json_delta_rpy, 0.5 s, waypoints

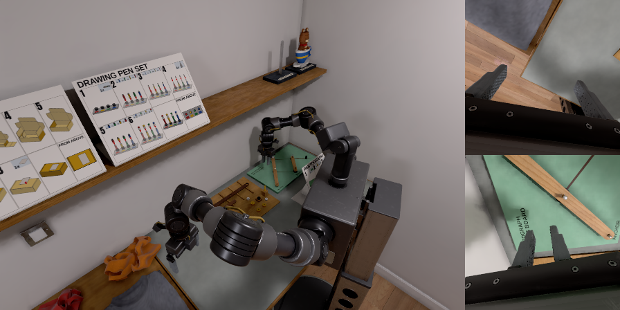R 535 -476 103, 0 -1 -100, -98 21 -1, 26. L 447 448 360, 0 0 -100, 0 -100 0, 110. Base. Camera 7 826 1201, 42 -69 -59, -87 -49 -4

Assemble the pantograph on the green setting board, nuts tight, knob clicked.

{"right": {"position": {"x": -5.7, "y": 195.8, "z": -4.3}, "rotation": {"roll": 0.5, "pitch": 0.3, "yaw": -2.5}}, "left": {"position": {"x": -0.1, "y": 0.1, "z": 0.1}, "rotation": {"roll": 0.0, "pitch": -0.1, "yaw": 0.0}}, "base": {"forward": -0.2, "left": 0.0, "turn_left": 0.0}}
